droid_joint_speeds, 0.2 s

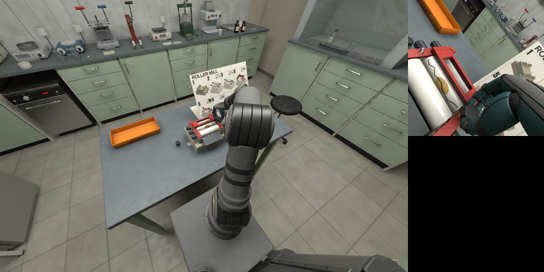R joints 32 13 -10 104 44 50 -81, 447 -215 143, -1 -1 -100, 97 25 -1, 20, tips 13 23 104, 19 56 106, 4 56 105. Torso joints 513. Base. Head -29 50. Camera 7 120 642, 56 -32 -76, -49 -87 0

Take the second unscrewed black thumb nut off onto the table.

[0.24, 0.75, 0.20, -1.09, -0.29, 1.41, -1.26, 0.93, 0.000, 0.000, 0.000, 0.000, 0.000, 0.000, 0.000, 0.000, 0.000, 0.000, 0.000, 0.000, 0.00, 0.00, 0.00]
